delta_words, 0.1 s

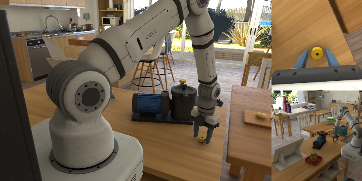R 294 503 732, 0 100 0, 61 0 -79, 51. Base. Camera 528, 0 36 93, 100 -1 0

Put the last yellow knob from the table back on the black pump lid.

R down 6 near 1 tipaway 0 B500500500
